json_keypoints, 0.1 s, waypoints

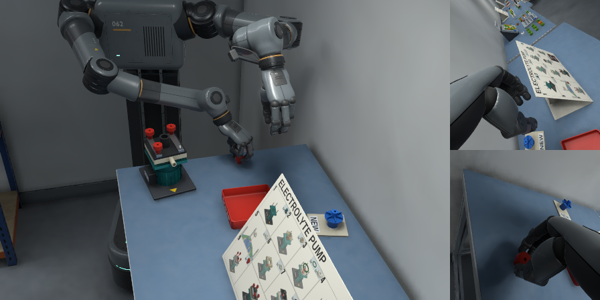R 338 339 38, -1 -1 -100, 52 86 -1, 18, tips 17 29 123, 25 63 124, 6 64 124, -14 43 56. L 654 400 367, -1 1 -100, -94 -34 1, 33, tips 16 -22 124, 26 -72 125, 6 -72 125, -13 -41 67. Base. Camera 1760 263 1066, -82 1 -58, 0 100 2
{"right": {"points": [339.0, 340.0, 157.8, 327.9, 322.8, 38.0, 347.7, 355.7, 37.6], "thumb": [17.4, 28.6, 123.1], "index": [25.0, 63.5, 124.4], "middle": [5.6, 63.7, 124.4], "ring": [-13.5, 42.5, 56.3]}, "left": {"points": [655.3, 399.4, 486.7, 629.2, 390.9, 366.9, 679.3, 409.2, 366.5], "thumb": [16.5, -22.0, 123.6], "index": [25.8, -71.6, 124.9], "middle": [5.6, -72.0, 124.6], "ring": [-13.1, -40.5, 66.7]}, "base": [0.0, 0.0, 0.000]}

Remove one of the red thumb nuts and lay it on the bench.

{"right": {"points": [337.8, 339.3, 154.1, 330.6, 328.1, 34.2, 343.3, 349.3, 34.0], "thumb": [18.4, 40.7, 120.1], "index": [25.0, 58.4, 123.5], "middle": [5.6, 55.7, 121.4], "ring": [-13.3, 41.3, 57.7]}, "left": {"points": [654.4, 399.2, 486.2, 628.5, 390.9, 366.3, 678.9, 408.8, 366.1], "thumb": [16.5, -21.7, 123.7], "index": [25.4, -71.8, 124.9], "middle": [5.6, -72.2, 124.7], "ring": [-13.2, -40.5, 66.8]}, "base": [-0.2, 0.0, 0.000]}
